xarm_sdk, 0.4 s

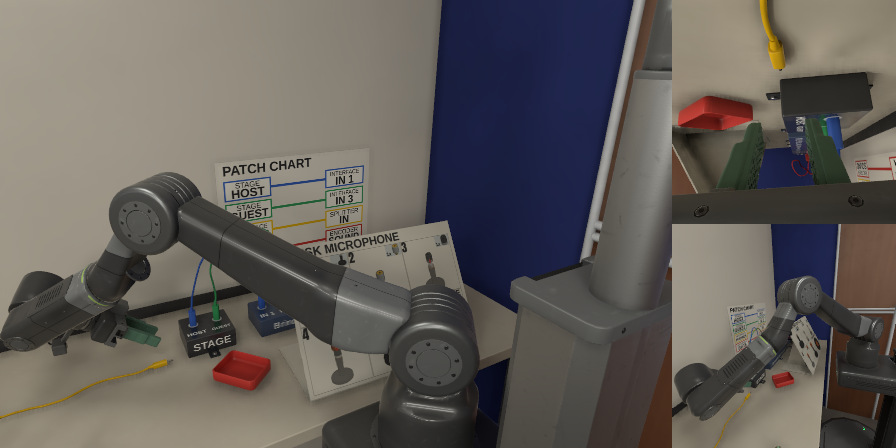R 546 335 80, 0 -79 -62, 100 0 0, 33. Base. Camera -358 388 631, 83 -45 -34, -48 -88 1
arm.set_servo_cartesian([546.4, 335.0, 79.6, -179.7, 52.0, 90.2])
arm.set_gripper_position(253)
base.move(0.0, 0.0, 0.0)

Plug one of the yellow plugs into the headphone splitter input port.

arm.set_servo_cartesian([546.9, 335.4, 70.5, -179.7, 52.0, 90.2])
base.move(0.1, 0.2, 0.0)
